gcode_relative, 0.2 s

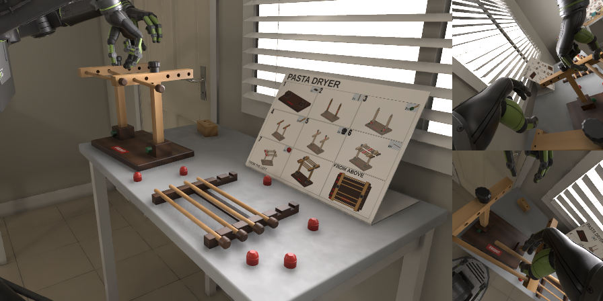R 386 52 292, -24 -10 -97, 91 32 -26, 23, tips 15 28 124, 24 66 126, 6 66 125, -10 40 66, -22 39 60. L 502 224 336, 24 -35 -91, -52 75 -42, 46, tips 15 -16 124, 23 -77 125, 6 -77 125, -10 -40 66, -21 -39 59. Base. Camera 257 -1054 401, 35 88 -33, 93 -37 0

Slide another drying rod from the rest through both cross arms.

T1 G91 G1 X1.5 Y2.0 Z-7.3 A0.0 B0.0 C0.0 S23.1
T2 G91 G1 X-0.1 Y-1.1 Z0.2 A0.0 B0.0 C0.0 S46.2
